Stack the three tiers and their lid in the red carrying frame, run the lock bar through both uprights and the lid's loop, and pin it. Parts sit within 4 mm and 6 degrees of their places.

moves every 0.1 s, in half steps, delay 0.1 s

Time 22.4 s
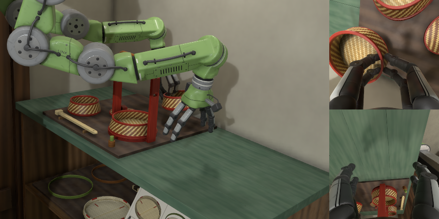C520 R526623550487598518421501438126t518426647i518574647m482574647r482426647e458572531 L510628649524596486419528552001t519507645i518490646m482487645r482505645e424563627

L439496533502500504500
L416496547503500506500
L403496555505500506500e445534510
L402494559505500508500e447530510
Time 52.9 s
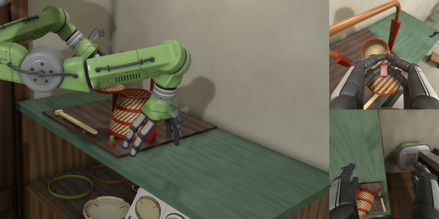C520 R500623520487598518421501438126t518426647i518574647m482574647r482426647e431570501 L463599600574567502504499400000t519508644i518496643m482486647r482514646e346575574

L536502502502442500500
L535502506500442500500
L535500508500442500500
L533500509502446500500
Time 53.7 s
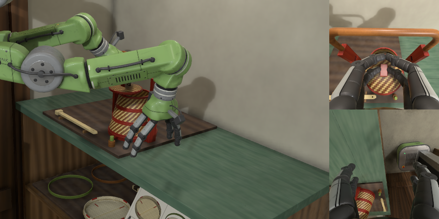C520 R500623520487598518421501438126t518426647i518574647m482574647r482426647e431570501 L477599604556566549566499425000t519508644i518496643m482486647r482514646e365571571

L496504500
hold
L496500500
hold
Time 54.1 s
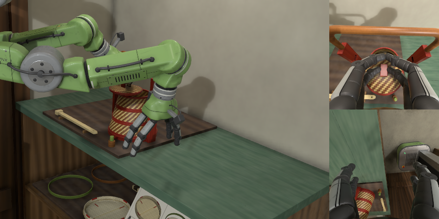C520 R500623520487598518421501438126t518426647i518574647m482574647r482426647e431570501 L477600604556566550567500426000t519508644i518496643m482486647r482514646e366572570

hold
hold
hold
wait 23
L509498509500500498500
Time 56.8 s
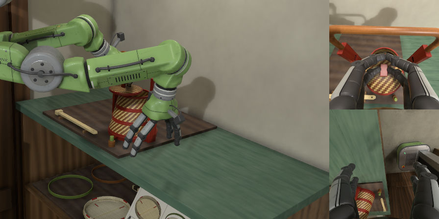C520 R500623520487598518421501438126t518426647i518574647m482574647r482426647e431570501 L477600604555566550567500426000t519508644i518496643m482486647r482514646e366572570

L520498520502500496500
L527498529
L527500529504502498500
L522502522
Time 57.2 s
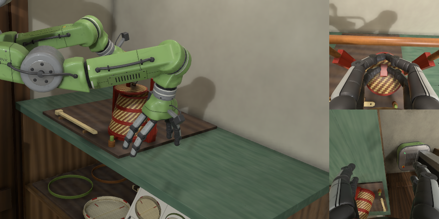C520 R500623520487598518421501438126t518426647i518574647m482574647r482426647e431570501 L482600609557565551567499426000t519508644i518496643m482486647r482514646e369571571

L511504513
L503504506
L496506502
L494508501
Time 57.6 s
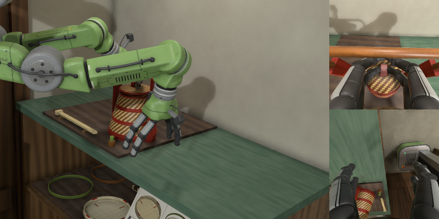C520 R500623520487598518421501438126t518426647i518574647m482574647r482426647e431570501 L484601611557564551567500426000t519508644i518496643m482486647r482514646e372571573

L494508499498500500500
L496506500496500502500
L498504502496500504500m500516493
L500502502t500499499i500502499m500511495r500489496
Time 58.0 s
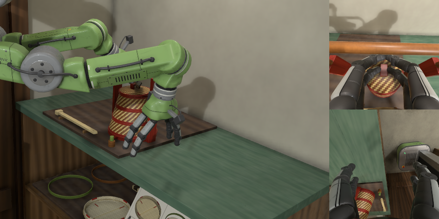C520 R500623520487598518421501438126t518426647i518574647m482574647r482426647e431570501 L484603611557566550567499426000t519508644i518496643m482486647r482514646e372572573

L500500502498500502500t500504501i500494502m500504498r500496499
Lt500512502i500483503m500494500r500506500
L496498500498500500500t500514502i500481503m500490500r500510500
L496498500m500490500r500511500
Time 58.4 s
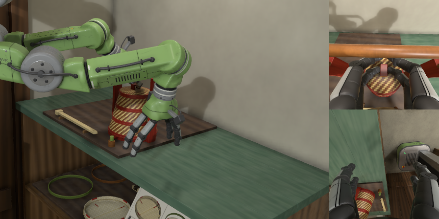C520 R500623520487598518421501438126t518426647i518574647m482574647r482426647e431570501 L484604611555567549567500426013t519516646i518487646m482483647r482517646e373571573

Lm500494500r500506500
Lm500498500r500502500
L496498498m500501500r500499500
L487490491m500501500
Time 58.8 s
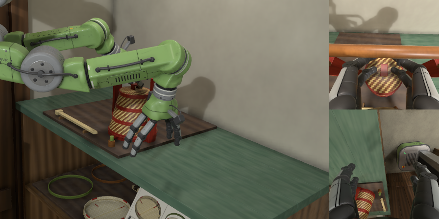C520 R500623520487598518421501438126t518426647i518574647m482574647r482426647e431570501 L484604612555567549567499426031t519523647i518476647m482475647r482525646e373571573

L476482482500502502500
L459474472503510508500
L444472464506522519500
L433484461512546539500
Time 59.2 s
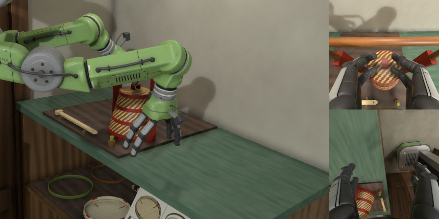C520 R500623520487598518421501438126t518426647i518574647m482574647r482426647e431570501 L479600607555569547563503422031t519524647i518476647m482476647r482524646e369571572

L428498465516568557500
L429508471519580564500
L431510477519584564500
L434514487518588560500
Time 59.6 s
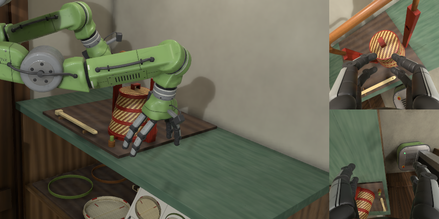C520 R500623520487598518421501438126t518426647i518574647m482574647r482426647e431570501 L464600600545583533515529405031t519524647i518476647m482476647r482524646e362568572

L441516498518592554500
L445518508517596548500
L448518518515600543500
L452520525512600539500
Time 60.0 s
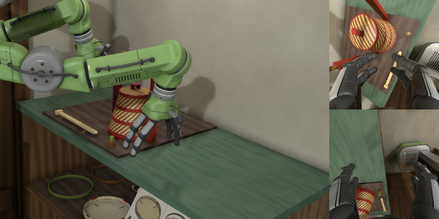C520 R500623520487598518421501438126t518426647i518574647m482574647r482426647e431570501 L452604599530593520444534424031t519524647i518476647m482476647r482524646e360567574

L457522529510602537500
L457524533508602533500
L456526537507602529500
L454528539507602525500
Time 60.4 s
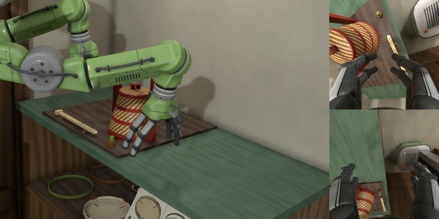C520 R500623520487598518421501438126t518426647i518574647m482574647r482426647e431570501 L442609605516598510403518485031t519524647i518476647m482476647r482524646e360567577

L454528539506604521500
L454530539506604517500
L456532541504606516500
L458534541501606512500
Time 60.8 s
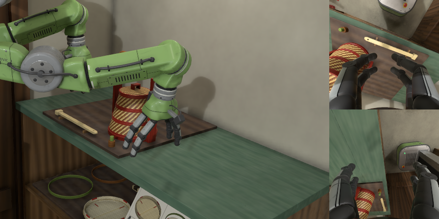C520 R500623520487598518421501438126t518426647i518574647m482574647r482426647e431570501 L433615614508600505417504556031t519524647i518476647m482476647r482524646e359570580

L458536543501606510500
L456540543501606506500
L454542545500606500500
L451546547499606492500
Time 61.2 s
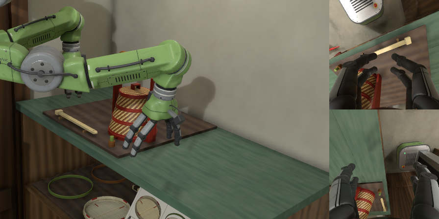C520 R500623520487598518421501438126t518426647i518574647m482574647r482426647e431570501 L425623623504600501478500598031t519524647i518476647m482476647r482524646e358576583

L449550548496604484500
L451552549494602479500
L457550549491594475500
L466538538494572479500
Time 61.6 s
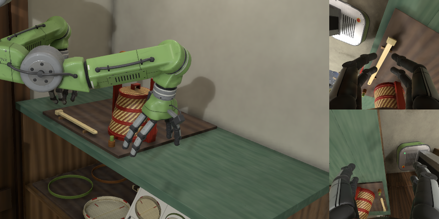C520 R500623520487598518421501438126t518426647i518574647m482574647r482426647e431570501 L416634632513599490549502587031t519524647i518476647m482476647r482524646e353584586

L474524525496548484500
L487512511499524492500
L494508505
hold
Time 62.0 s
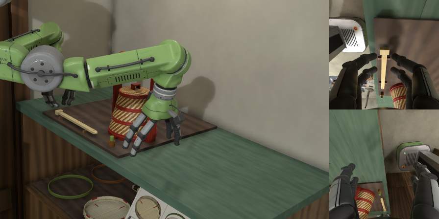C520 R500623521487598518421501438126t518426647i518574647m482574647r482426647e431570501 L413639637519597482573498569031t519524647i518476647m482476647r482524646e352587589

hold
hold
L500510498502502500500e500492498
L500520498
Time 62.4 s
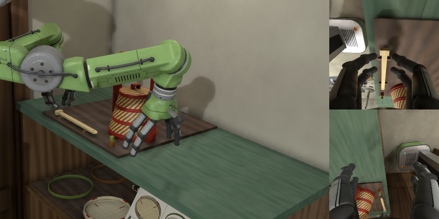C520 R500623520487598518421501438126t518426647i518574647m482574647r482426647e431570501 L413639637519597483573498569031t519524647i518476647m482476647r482524646e352588589

L500528498
L498530498
L498526500
L498518500
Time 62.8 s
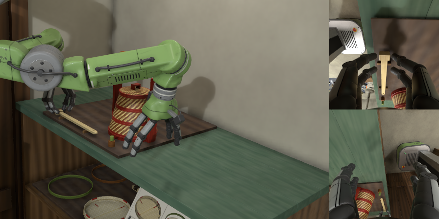C520 R500623520487598518421501438126t518426647i518574647m482574647r482426647e431570501 L413645637518597483573498568031t519524647i518476647m482476647r482524646e352588589

L500510500502500500500
L498504498
hold
L498500498
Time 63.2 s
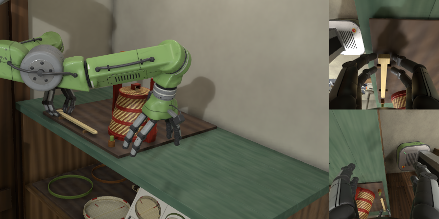C520 R500623520487598518421501438126t518426647i518574647m482574647r482426647e431570501 L413647637518597484573498568031t519524647i518476647m482476647r482524646e352589589

hold
Lt500495500i500505500m500505500r500495500
Lr500490500
Lt500495500m500505500r500495500
Lt500495500i500505500m500502500r500501500
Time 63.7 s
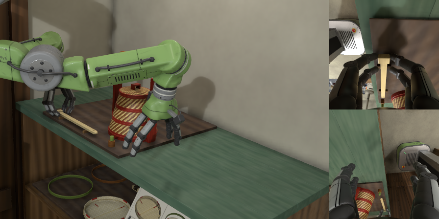C520 R500623520487598518421501438126t518426647i518574647m482574647r482426647e431570501 L413647637518597484573498568024t519520647i518479647m482479647r482521647e352589589

Lt500498499i500504499m500504499r500495498
hold
L500498498507500505500
L500494496518500516500
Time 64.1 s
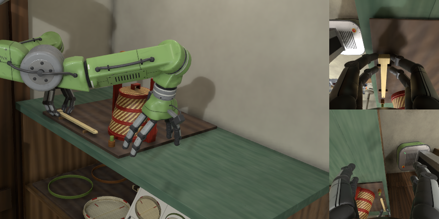C520 R500623520487598518421501438126t518426647i518574647m482574647r482426647e431570501 L413647637518597484573498568023t519519647i518480647m482479647r482521647e352589589

L502492496522500522500
L502494496520500518500
L500494498513500511500
L498496498
